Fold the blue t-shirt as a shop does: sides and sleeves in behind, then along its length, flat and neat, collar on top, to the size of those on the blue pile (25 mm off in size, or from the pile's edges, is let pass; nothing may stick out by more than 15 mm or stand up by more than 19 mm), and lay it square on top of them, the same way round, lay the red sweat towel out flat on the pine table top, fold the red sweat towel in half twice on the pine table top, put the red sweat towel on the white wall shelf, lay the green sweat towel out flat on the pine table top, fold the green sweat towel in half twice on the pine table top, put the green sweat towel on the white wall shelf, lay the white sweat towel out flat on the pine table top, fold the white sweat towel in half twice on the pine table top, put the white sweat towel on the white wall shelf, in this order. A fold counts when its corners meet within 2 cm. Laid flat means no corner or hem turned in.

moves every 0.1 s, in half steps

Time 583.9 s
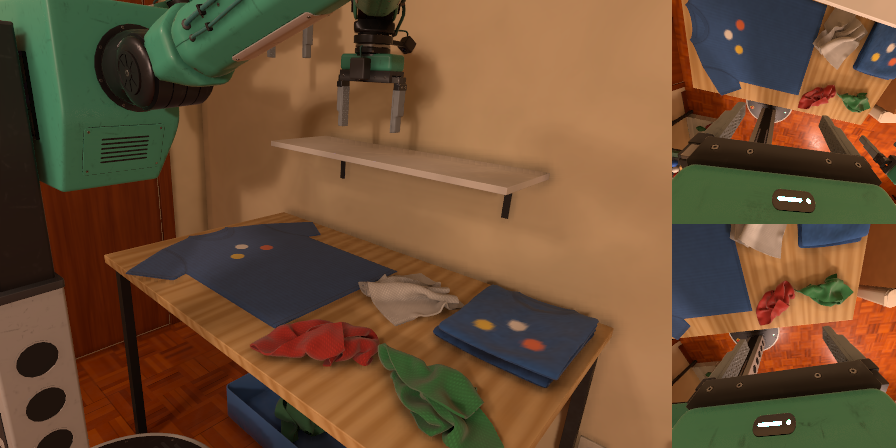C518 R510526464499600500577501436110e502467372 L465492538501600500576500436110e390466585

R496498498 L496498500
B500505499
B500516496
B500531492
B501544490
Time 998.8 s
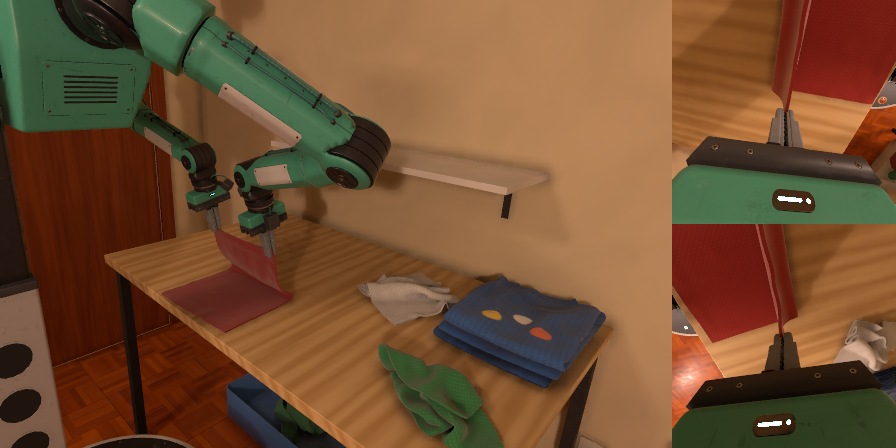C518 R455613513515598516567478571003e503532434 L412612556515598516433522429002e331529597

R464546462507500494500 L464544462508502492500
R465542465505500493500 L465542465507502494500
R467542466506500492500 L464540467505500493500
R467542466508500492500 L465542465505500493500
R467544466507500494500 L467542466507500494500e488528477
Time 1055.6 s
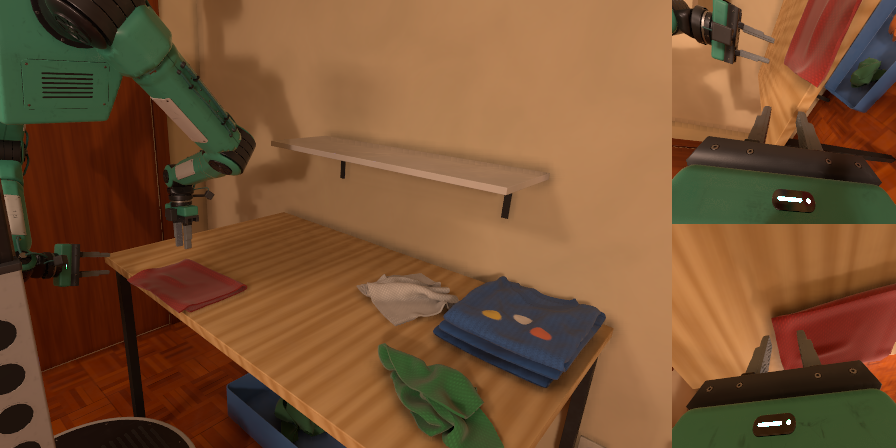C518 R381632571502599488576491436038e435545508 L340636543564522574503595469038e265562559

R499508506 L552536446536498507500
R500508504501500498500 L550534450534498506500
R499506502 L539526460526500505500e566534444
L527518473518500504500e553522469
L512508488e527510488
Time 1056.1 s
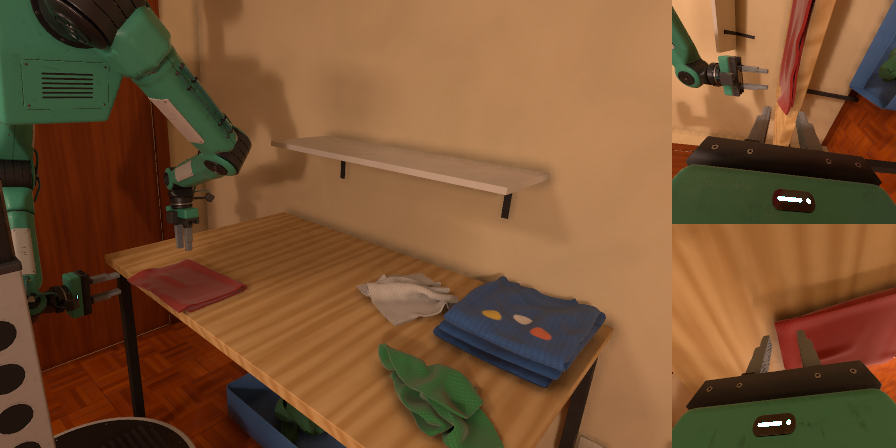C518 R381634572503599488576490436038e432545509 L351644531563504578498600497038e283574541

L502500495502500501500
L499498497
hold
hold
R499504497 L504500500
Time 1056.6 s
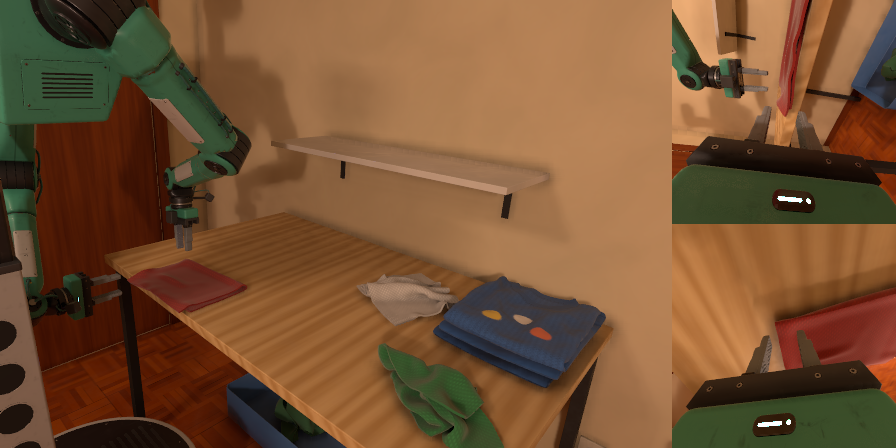C518 R381634572503599488576490436038e432545509 L352644531563503578498600497038e284574540

R499510497 L510502502
R495514496 L515502505
R495514498500502500500 L521502507
R495514498 L522502510
R499514497 L519500512
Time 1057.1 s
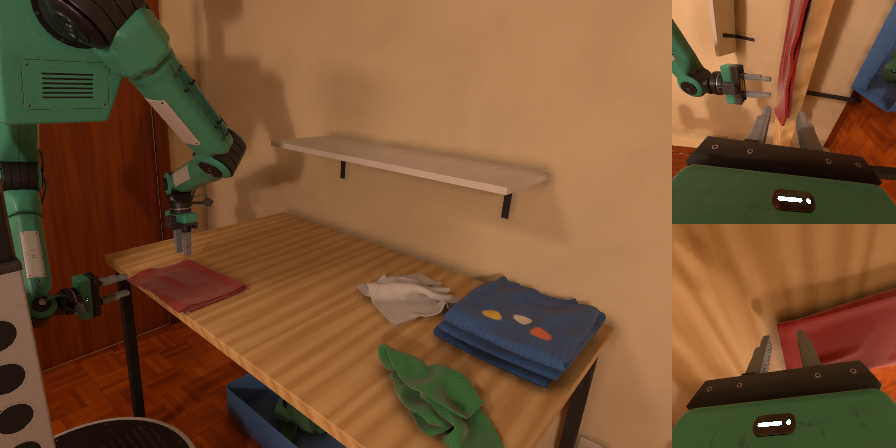C518 R379638572503599488576490435038e429547509 L357645533563503578498600497038e286574541

R500514496 L515500515
R500512496 L515500515
R499510497 L515498515
R499508497 L514498517
R501506498 L511500514
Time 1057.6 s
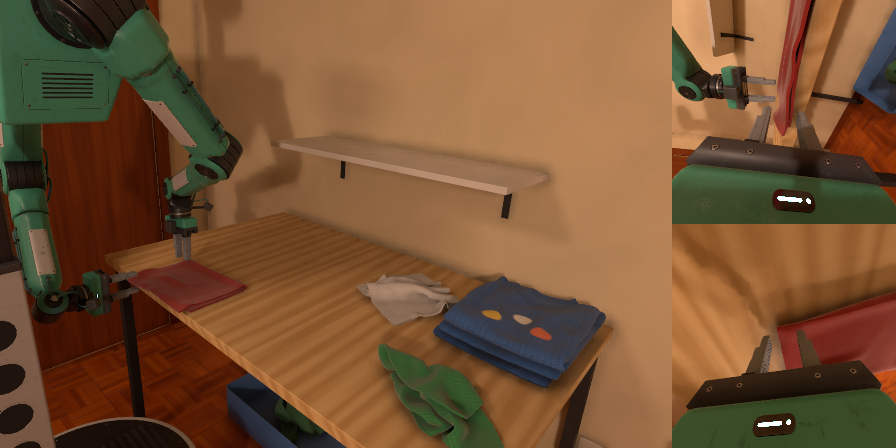C518 R379642572503599488576490435038e427548509 L361645538562503578498600497038e288574544

L509500508
R499500497 L504498502
hold
L499498497
hold
L501500498500500500492
R501500498
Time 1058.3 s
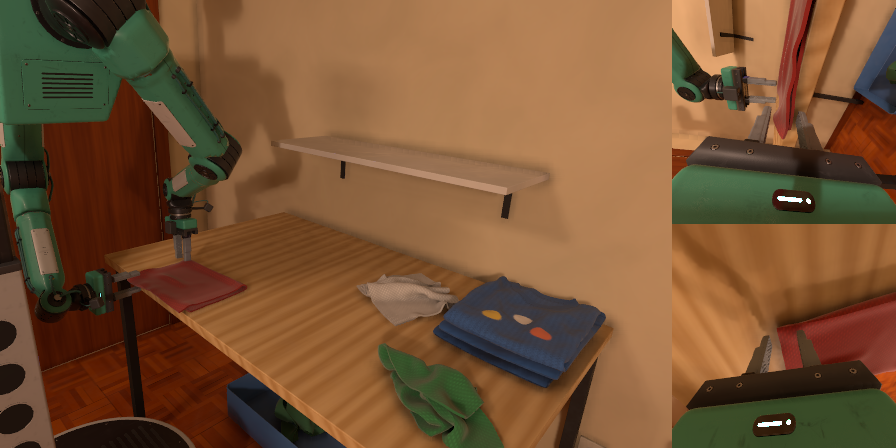C518 R379642572503599488576490435038e426548509 L361645539563503578498600497038e288574544

R501502498 L501498498
R501506498
R499508497
R499510497 L499498497
R501510498 L499498497500500500492
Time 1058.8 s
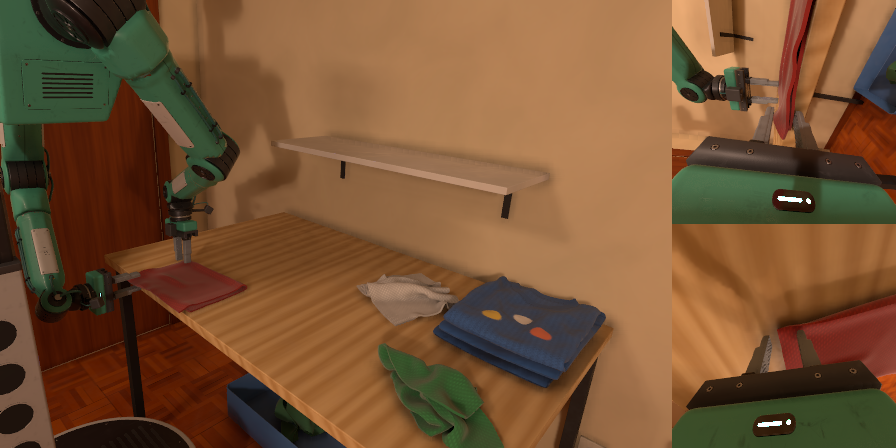C518 R379644572503599488576490435038e425549509 L361645539563503578498600497030e288574545

R501506498
R502504496e500496504 L501498498500500500492
hold
R501500498 L501498498500500500494
hold
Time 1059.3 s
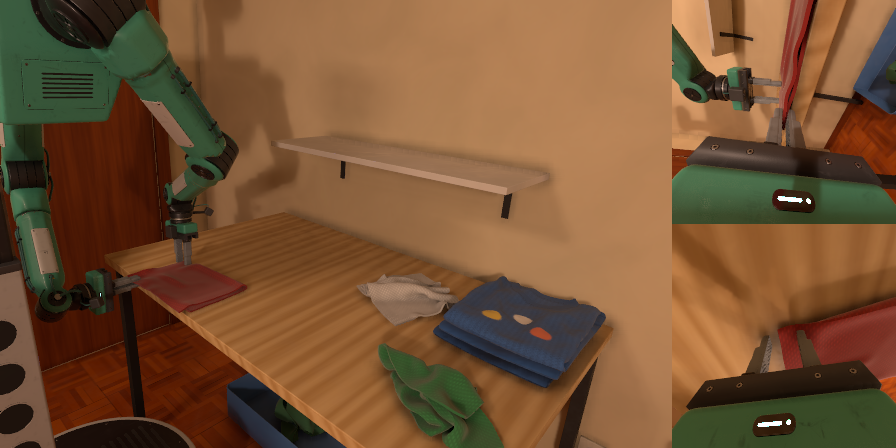C518 R379646572503599488576490435038e424548509 L361645539563504578498600497007e288574545

L499500497500500500497
R499498497500500500492
hold
R501500498500500500492 L501498498
hold
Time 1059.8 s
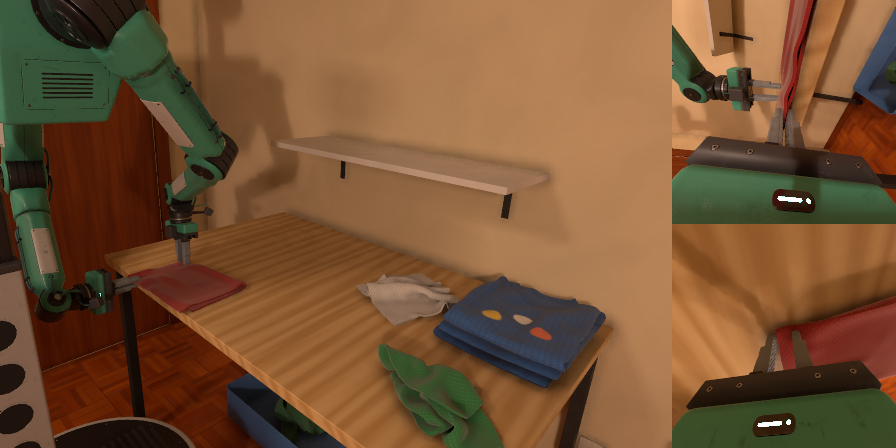C518 R379646572503599488576490435024e424548509 L361645539562504578498600497005e288574545

R499498497502500501492
hold
R502500496500500500493
hold
R502502496500500500496
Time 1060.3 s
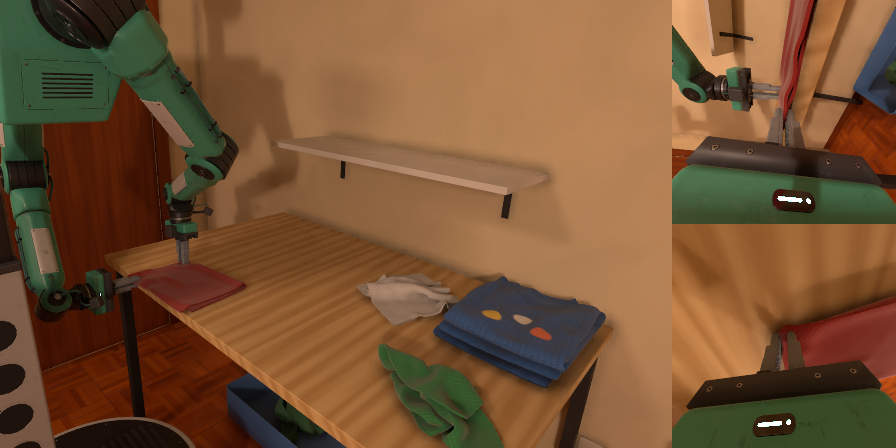C518 R379645572503599488576490435011e424548509 L361645539562504578498600497005e288574545

hold
R501502498500500500497
hold
hold
R503504497
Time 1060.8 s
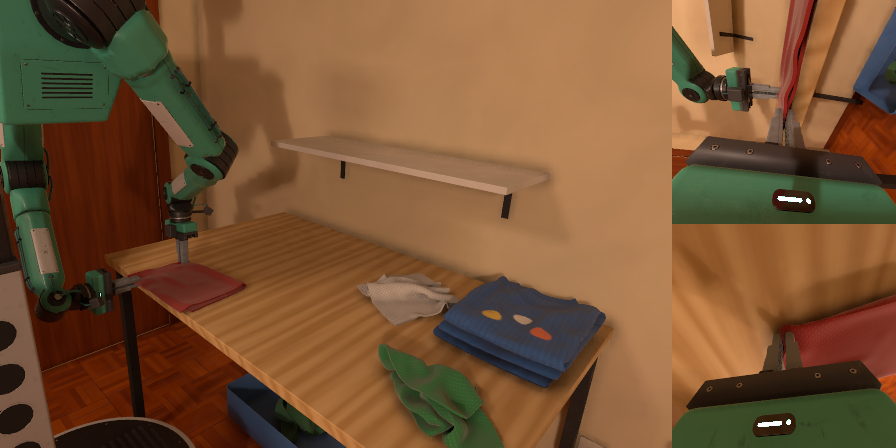C518 R379645572503599487576490435006e424548510 L361645539562504578498600497005e288574545

R503504497502500501497
hold
hold
hold
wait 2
R503500499 L501496498506500507500
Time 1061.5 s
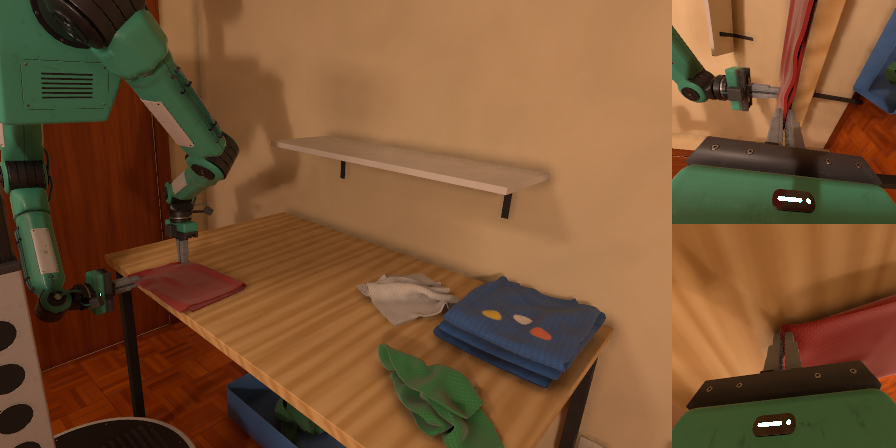C518 R379645572502599488576490436005e425548509 L361645539562504578497600497005e288574545

R503494499 L500490500511502514500
R503486499 L499484502517502521500
R503476499 L497480501522502525500
R502470501502498501500 L497476501525502528500
R502466501 L499472502525502528500e493492525
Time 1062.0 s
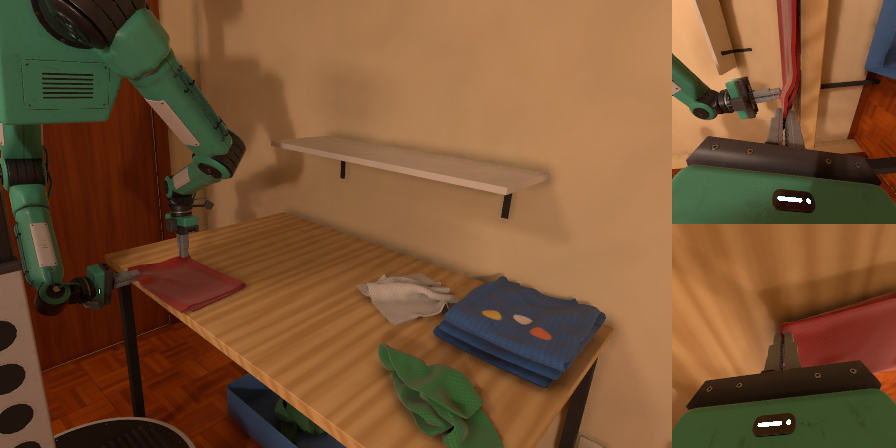C518 R380639572502599489576491436003e429547509 L361640540563504578475596515005e285573548

R503464499 L498470504525502528500
R504462500 L499468506525502528500
R504460502 L499468506525504528500
R504458502 L499466506525504528500
R504458502500498500500e521482507 L498464504523502527500
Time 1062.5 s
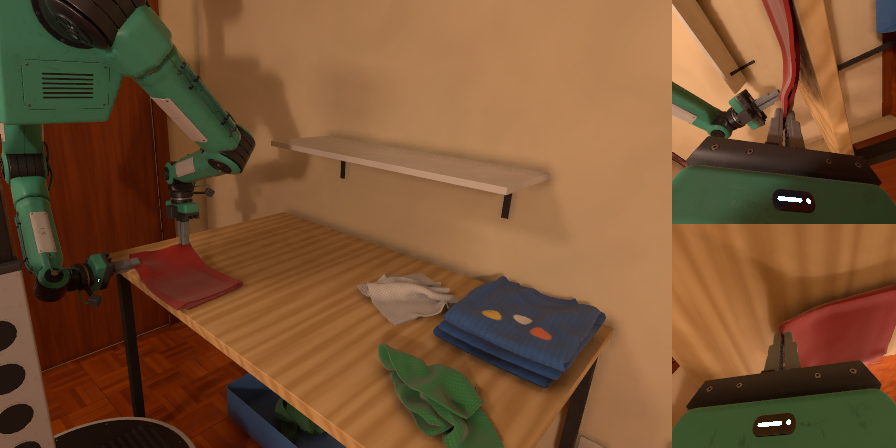C518 R381629573502599489577491436003e434544509 L361631542564504577452580536005e282570555

R504456502502498501500e523480508 L498460504523502527500
R503452503502502501500e524480506 L499456506525502528500
R505448504501502503500 L500454509524504526500
R507444505501502503500 L500450511524504526500
R507442505503502503500 L500446511524504526500
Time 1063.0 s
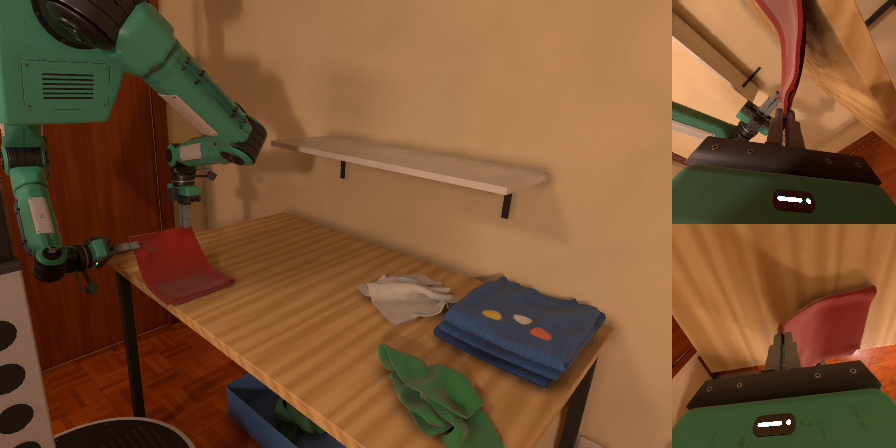C518 R382615575500600491576494435003e441539511 L361619545565504576436556552005e277566563

R506438507503502503500 L500442511524504526500e487478536
R508438506 L500442511524504526500e488478536
R508438506502502501500 L500442511524504526500
R507442505502504501500 L500444509523504523500
R506440507501504503500 L500442509518502519500
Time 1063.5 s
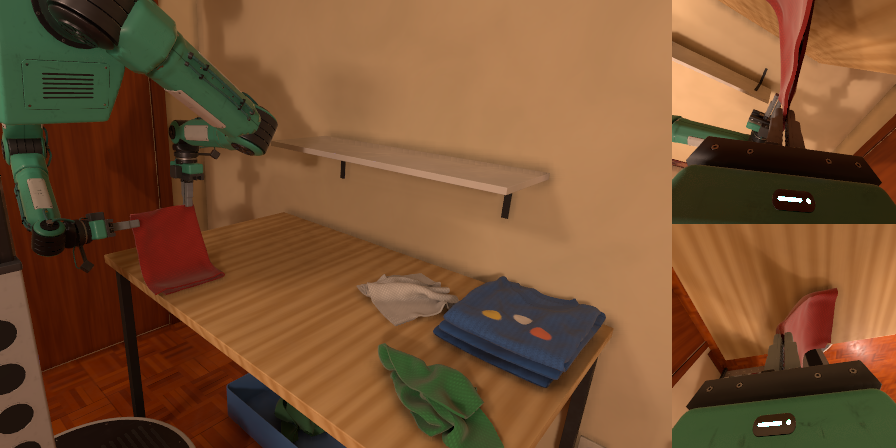C518 R384599577498600493575496434003e447533511 L361604548567504574428528563005e273560571

R505444504501502503500 L500444509514502513500
R507442505502502501500e516472509 L500442509514504513500
R505442504502502501500 L501444507512504512500
R505442504502502501500 L503444508512502512500e493482525
R505442504501502503500 L501442507512502512500e495482526
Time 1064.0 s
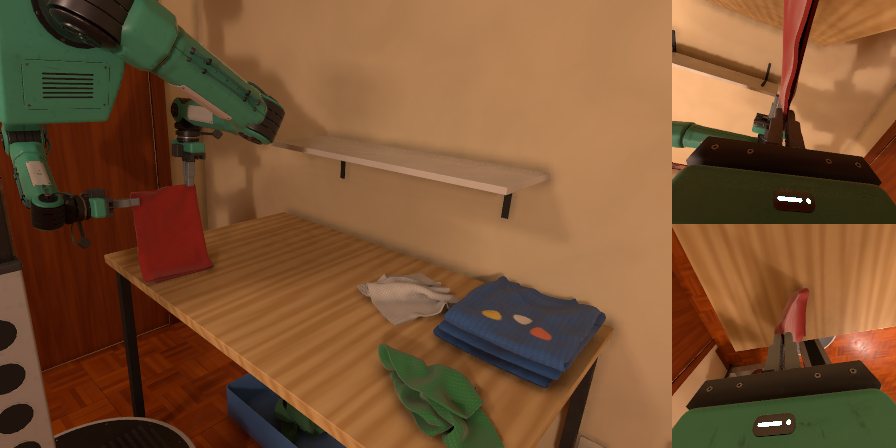C518 R386584579496600494574499432003e451527513 L361588552568504573427512567005e269555578

R507442505501502503500 L501442507512502512500
R507444503502502501500 L501446507513502510500
R504454502502502501500 L503456503509502508500
R502466501 L502466501506502507500
R503482499 L500482500505502504500
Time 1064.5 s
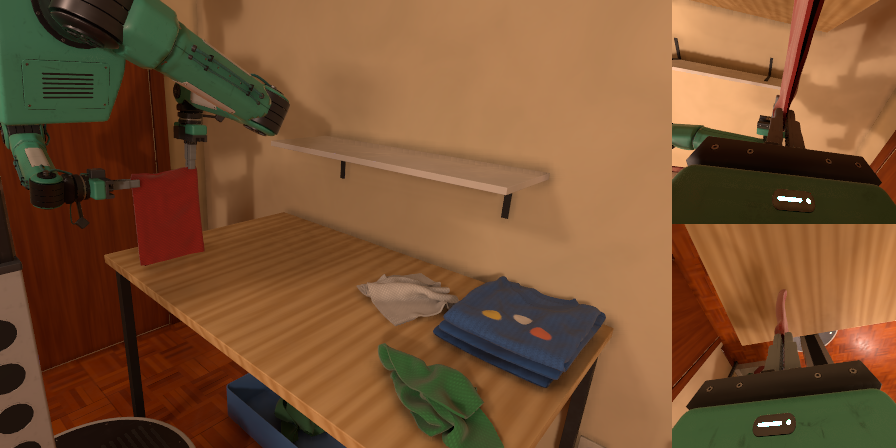C518 R387572580495600495573500431003e454522515 L361576553569504572428501569005e267551582

R501494498
L499498497
L500498496
hold
hold
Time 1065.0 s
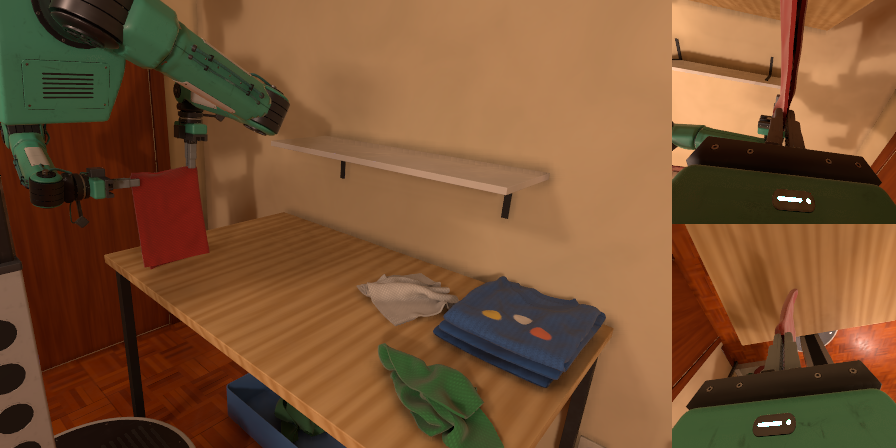C518 R387572580495600495573500431003e454522515 L361576553569504572428500569005e266550582

hold
hold
hold
hold
hold
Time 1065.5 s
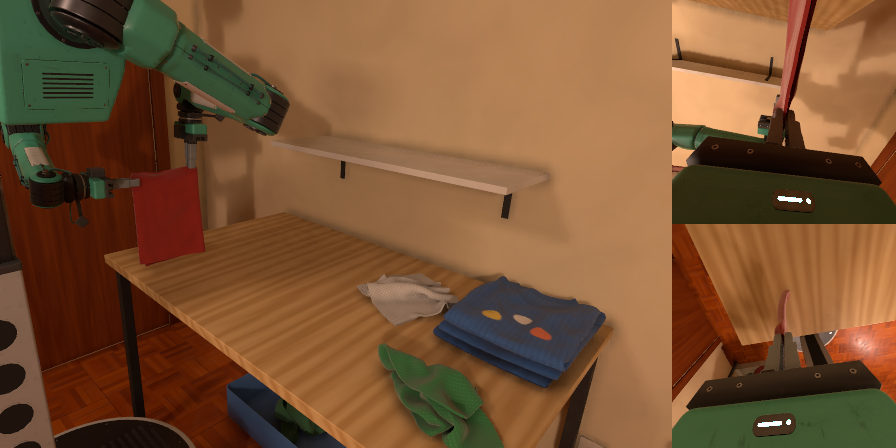C518 R387572580495600495573500431003e454522515 L361576553569504572428500569005e266550582

hold
hold
hold
hold
hold
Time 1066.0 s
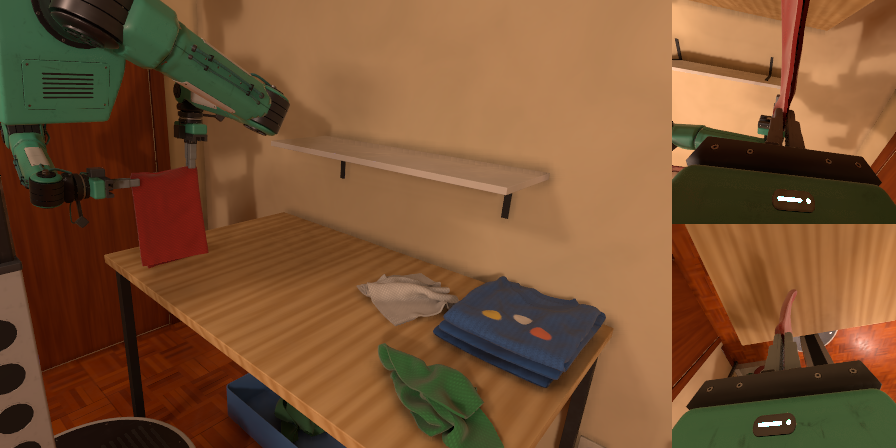C518 R387572580495600495573500431003e454522515 L361576553569504572428500569005e266550582

hold
hold
hold
hold
hold
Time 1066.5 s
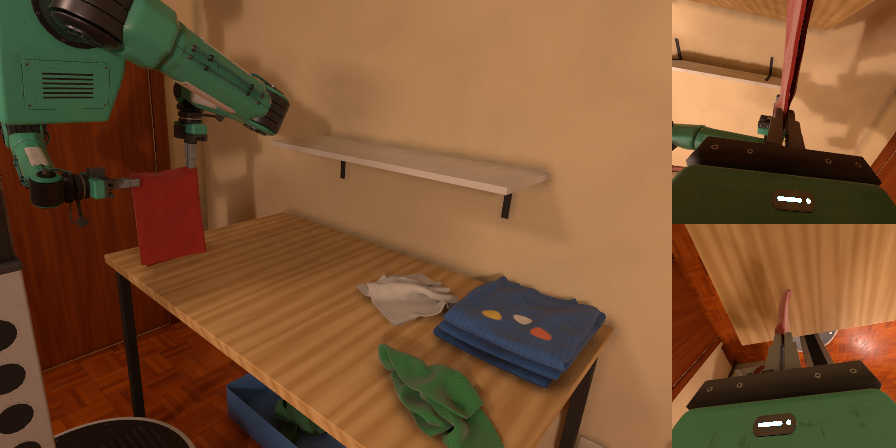C518 R387572580495600495573500431003e454522515 L361576553569504572428500569005e266550582

hold
R507504490 L506506492
R514512482 L513512484
R524518475 L525518474
R531520470 L531522468e533532479
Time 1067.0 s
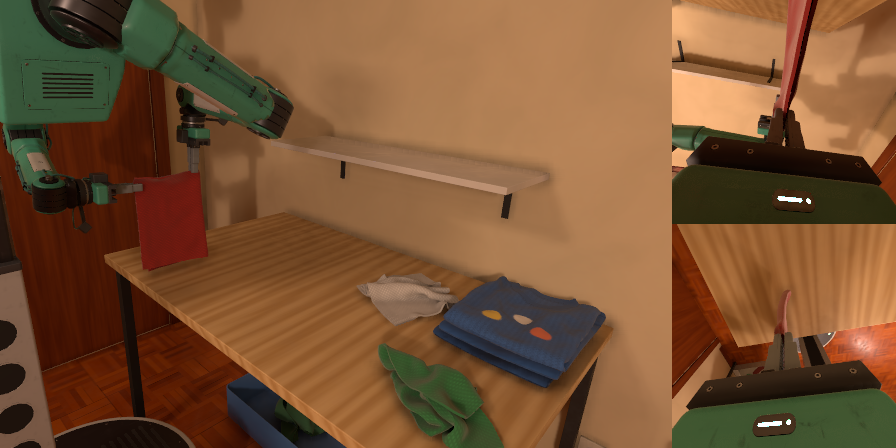C518 R391575577495600495573500431003e456524512 L365580550569504572428500569005e269554579

R535520465502502501500e534506467 L533520464503500503500e538532477
R535516465503502503500 L533516464505500504500
R533514464503500503500 L533514464505502504500
R534514462503500503500 L535514465505502504500
R536512463503500503500 L535512465506500507500
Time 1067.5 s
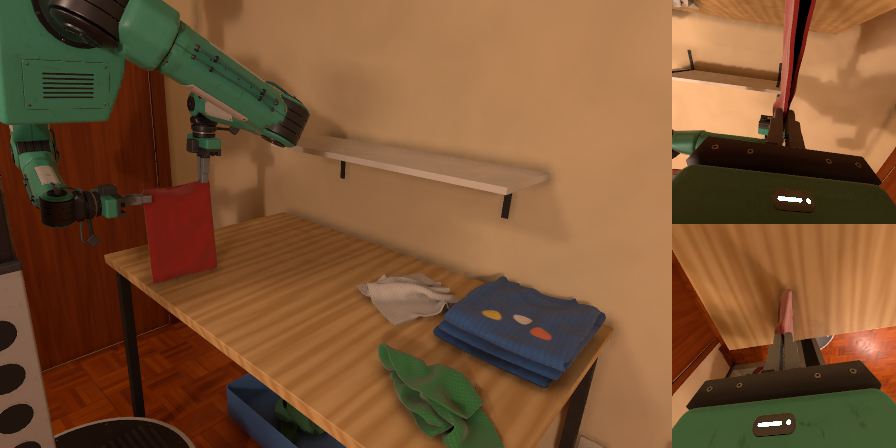C518 R400580568492600498572504431003e466526501 L374585541569503572428495569005e278562572

R536512463503500503500 L533512464508500508500
R535512465505500504500 L532512466508502508500
R536514463505500504500 L535514465508502508500e539522476
R535516465503500503500 L534516467508500508500e539522476
R532516466503500503500 L531516468508500508500e534520471
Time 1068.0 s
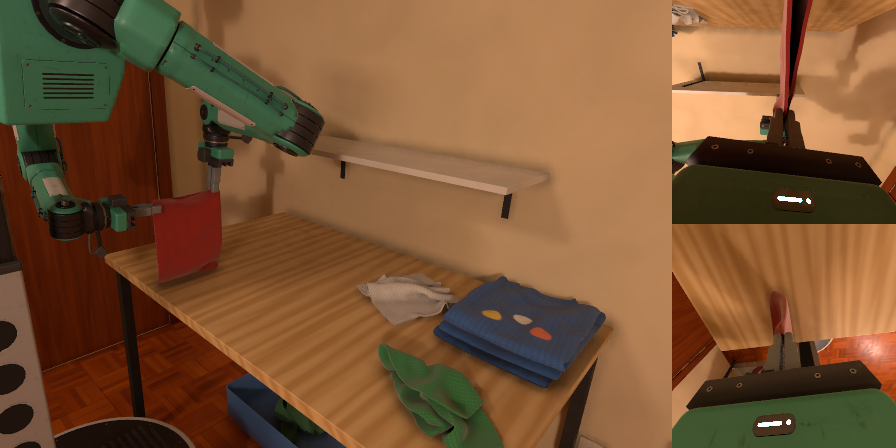C518 R410584558489599501572509431003e474528487 L384589532569503573429485568005e288569564

R532518466503502503500 L530518467507502509500e532516471
R532522466505502504500 L530520467507502509500e532516471
R532524466505500504500 L529524469508500508500e532516471
R531524468503500503500 L528526471508500508500
R528528471503500503500 L528528471509502510500
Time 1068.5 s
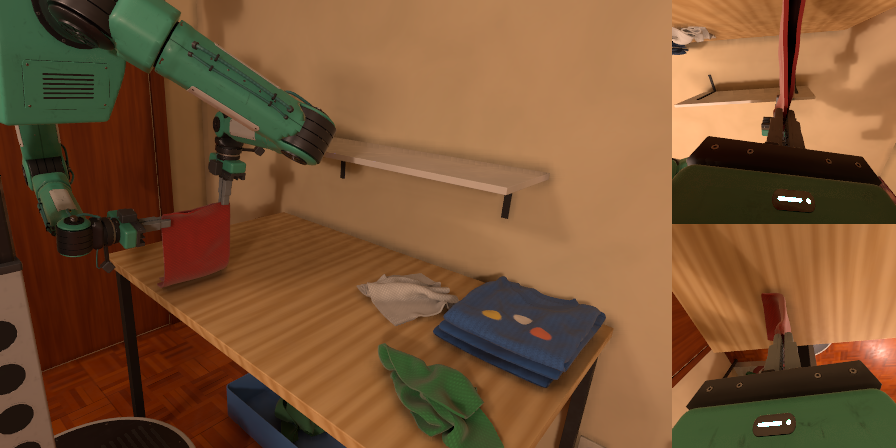C518 R419591550485599504571514431003e480530473 L392595524569503572430475567005e296573555

R525532472 L525530472509502510500
R525532474504500502500e512500462 L524532475508500508500
R525534474 L521534477508500508500
R524536475503500503500 L521536477509502510500
R523538477 L520538478510502513500
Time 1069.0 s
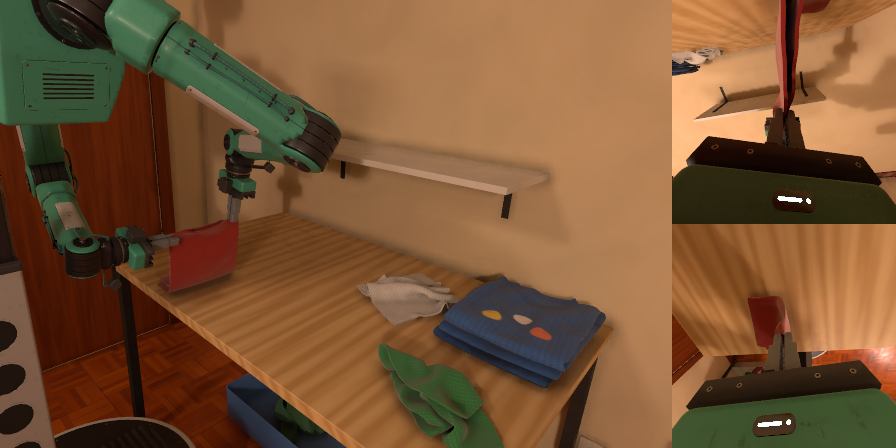C518 R426601543483598507571517432003e483531461 L399605517569503572434463565005e303576547

R520540478503500503500 L518538479511500514500
R520540478 L515538480513500515500
R520540480504500502500 L516538483513502515500
R517540481 L515538485513502515500
R513534484504500502500 L510534487511502514500e525500483
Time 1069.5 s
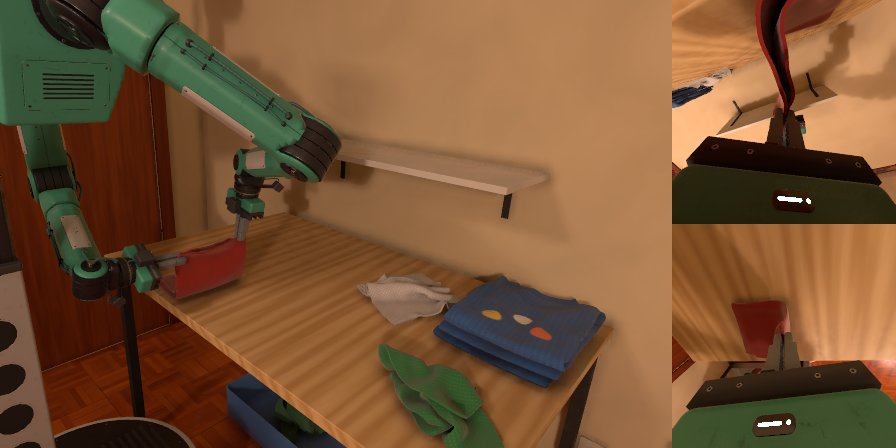C518 R431612538481598509571520432003e483534453 L404616513569503572440447560005e310578539

R509524489 L506524492509500510500
R502512495 L502512496
hold
hold
L497498501
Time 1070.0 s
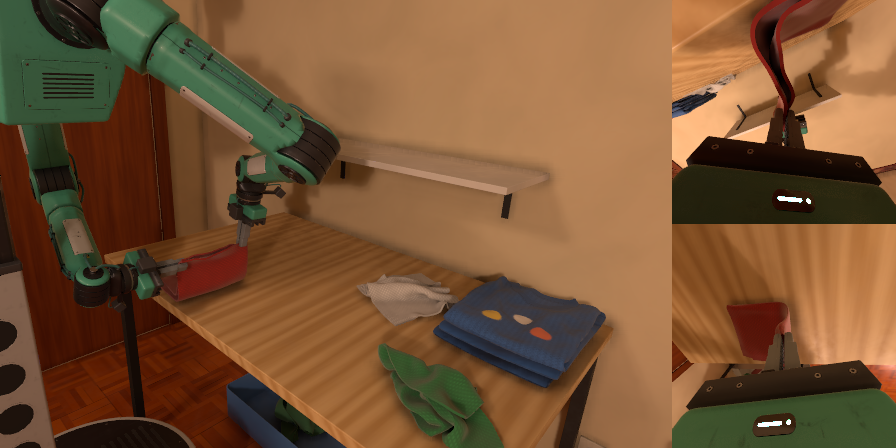C518 R432615537480598510571521432003e482534451 L405618512569504573441444559005e312577536

hold
R498498499
R497498501 L497498501
R497498503
L495500502
hold
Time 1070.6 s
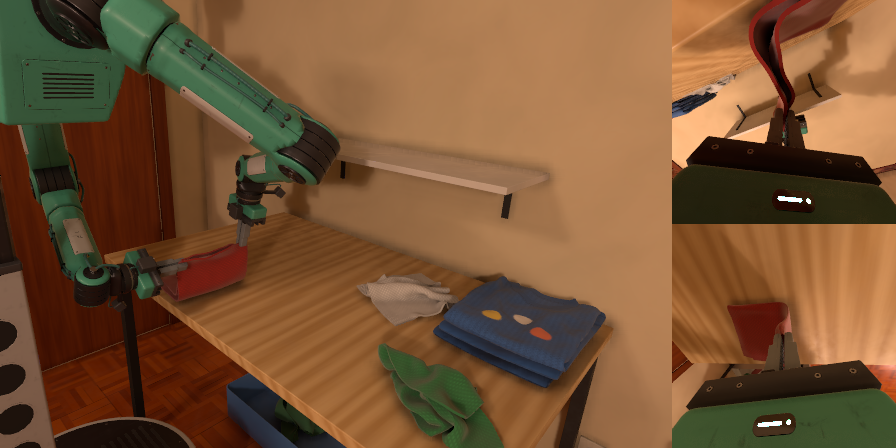C518 R432615537480598510571521432003e482535451 L404618512569504573441444559005e312577537

L498498499
hold
R496498500 L497498501
R492498503 L494500504 B500498500
R491498507 L491500507 B500495500
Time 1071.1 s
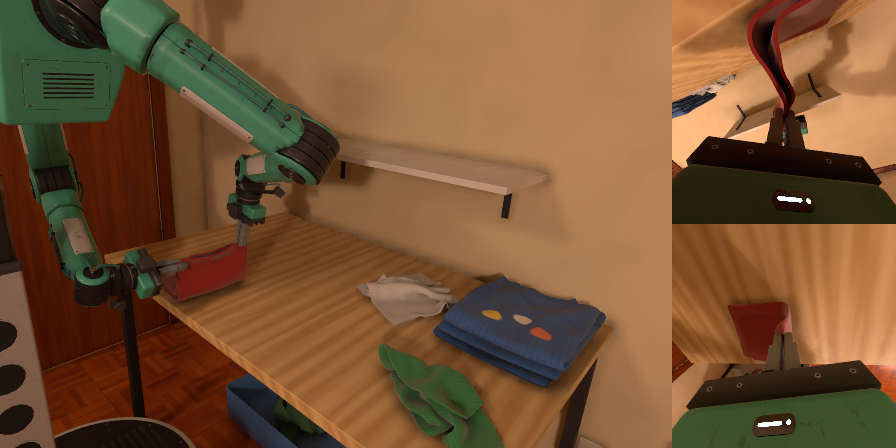C518 R432615537480598510571521432003e482535451 L404618513569504572441444559005e312577537

R490498509 L488498508 B500493500
R486498511 L487498510 B500491500
R481498514 L483498514 B500489500
R478498516 L479500517 B500487500
R479498519 L478498516 B500486500
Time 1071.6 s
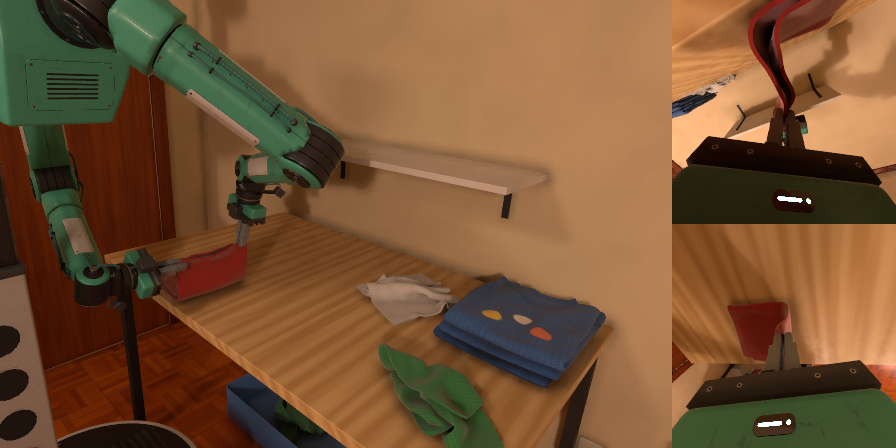C518 R432615537480598510571521432003e484536452 L404618512569504572441444559005e312577537

R476498520e492504529 L477498518 B500485500
R477500518 L476500520 B500485500
R476498520 L475500522 B500485500
R476498520 L476498520 B500485500
R478498521 L478498516 B500486500
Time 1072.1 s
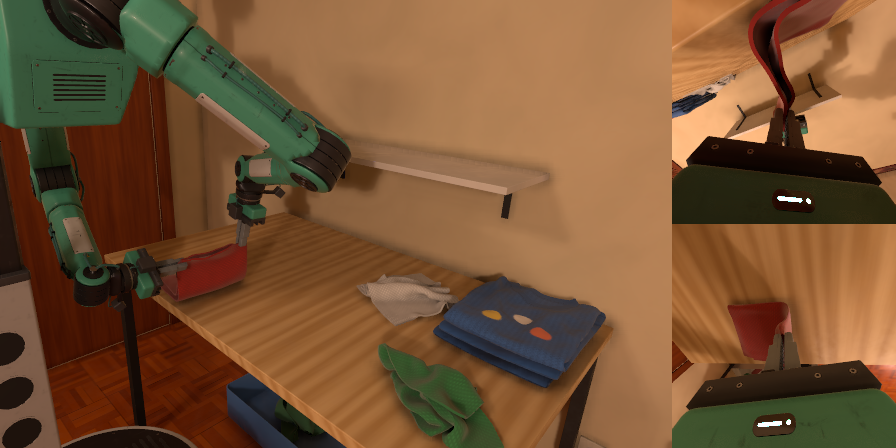C518 R432615537480598510571521432003e487538453 L404618512569504572441444559005e313576537

R479498517 L479500517 B500486500
R480498515 L480498515 B500488500
R484498513 L483498514 B500490500
R486498511 L486500511 B500492500
R487498510 L490500509 B500493500
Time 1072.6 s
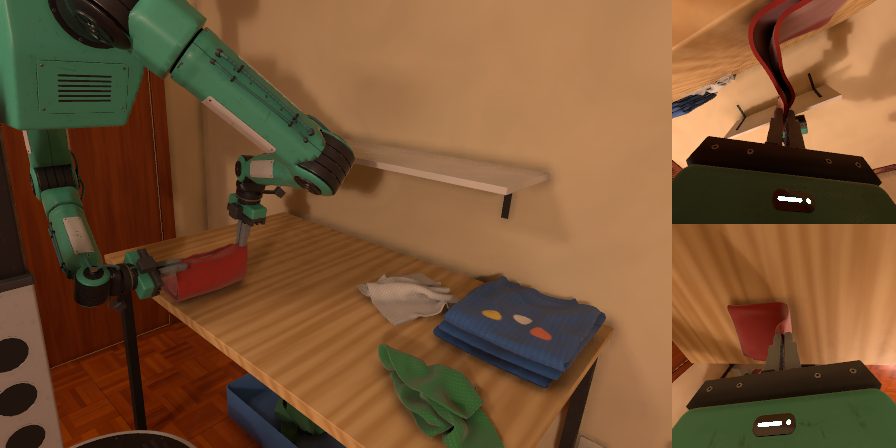C518 R432615537480598510571521432003e489540453 L404618512569504572441444559005e313575536

L492498503
L496498500 B500498500
hold
R497498501
hold
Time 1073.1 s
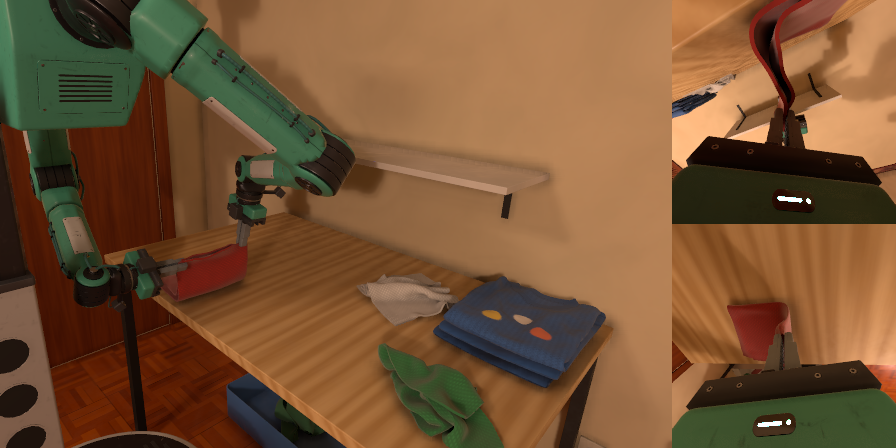C518 R432615537480598510571521432003e490540453 L404618512569504572441444559005e313575536

hold
hold
R502506495 L502506496503500503500
R506514492502500501500 L505512493508500508500
R510522487503500503500 L509520489510502511500
R513528484505500504500 L513526486513502515500
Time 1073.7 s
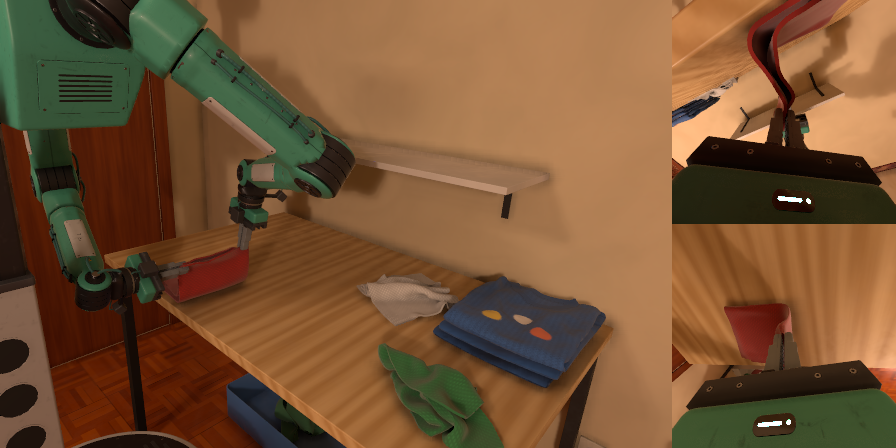C518 R434618536479597510570522433003e490541451 L406621511569504572444439556005e315575534

R514532482505502504500 L513528484515502515500
R515530480505502504500 L515526485515500515500
R517530481503500503500 L513526484513500515500
R517530481503500503500 L513526484515502515500
R516528483505500504500 L513526484516502518500
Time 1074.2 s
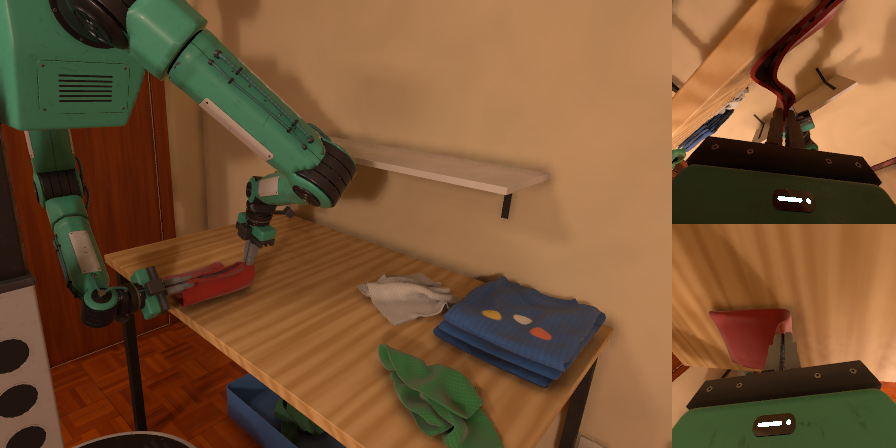C518 R438626531476596514569527433003e490543444 L410629507569503572454424547005e321577527

R517528481507500505500 L515524485519502521500
R517530481506500507500 L515524485521502522500
R517528481506500507500 L513524484519500521500
R517526481508500506500 L514522482519500521500
R517524481508500506500e504498476 L517520481521502522500
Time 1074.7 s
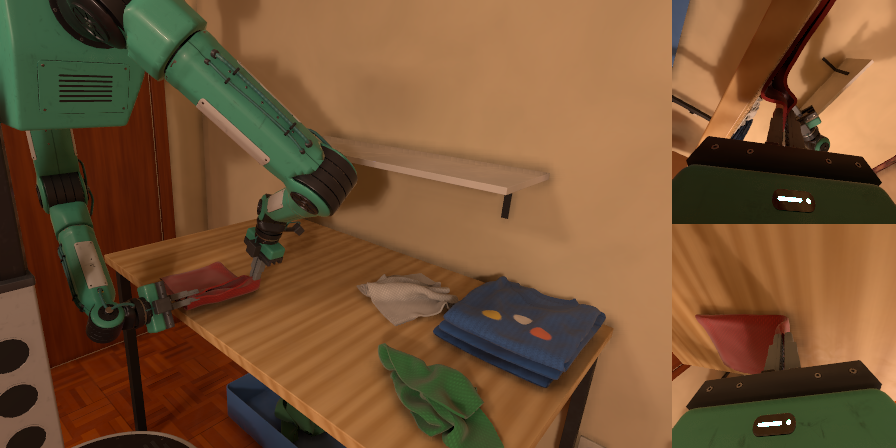C518 R443635526470593519567535435003e490544436 L415636503569503572471410531005e328578519

R520522480506502507500 L517518481521502522500
R520522478506500507500 L519518482521500522500
R521520477507500505500 L520516480521500522500
R523518477505500504500 L520514478521502522500
R517514481505500504500 L517510481516502518500
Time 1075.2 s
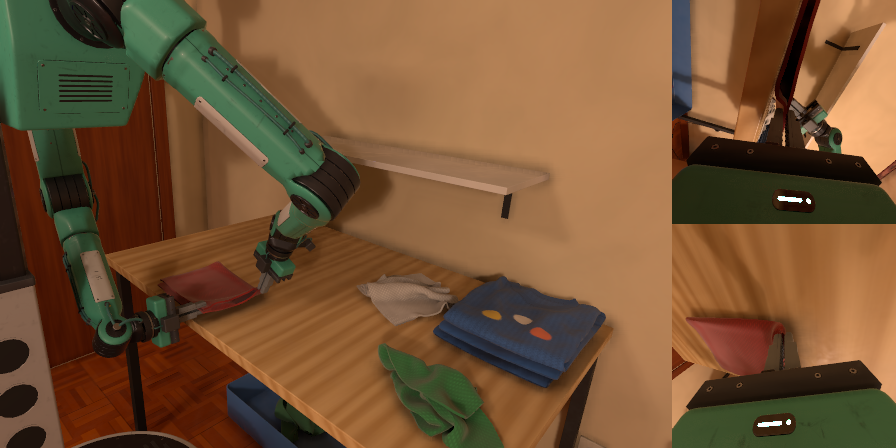C518 R450641520465590524565542436003e491544429 L420641497569503572491401512005e336577509

R512508488 L512506488510500513500
R505504493 L505502493506500507500
R499500497500500500500
hold
hold
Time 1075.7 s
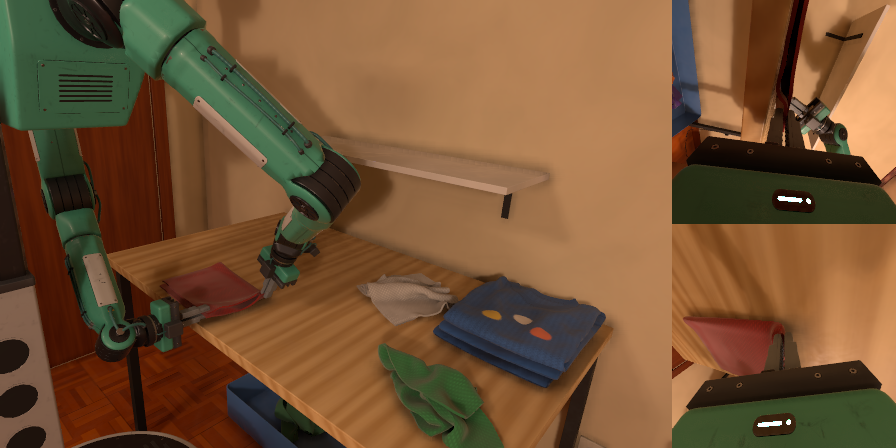C518 R451642518464590525564544437003e491544427 L422642495569503572497400507005e339577506

R497498501500500500523
hold
hold
hold
hold
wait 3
